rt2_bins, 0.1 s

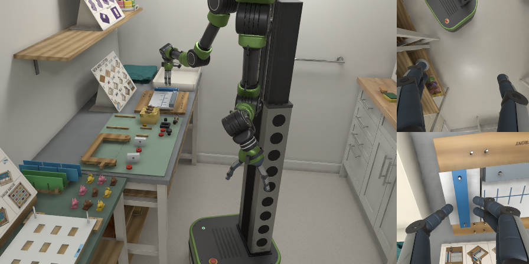R 283 -778 107, 1 3 -100, 24 97 3, 36, tips 0 -27 145, 12 26 146, -12 26 146. L 137 486 168, 0 -6 -100, -78 62 -3, 126, tips 0 75 145, 12 -74 147, -12 -74 147. Base. Camera 546 1557 949, -18 -87 -46, -98 18 3

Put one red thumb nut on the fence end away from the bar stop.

0 128 127 127 128 128 128 182 128 128 128 128 128 128 128 128 128 127 127 128 128 128 128 0 128 128 128 128 128 128 128 128 128 129 133 128
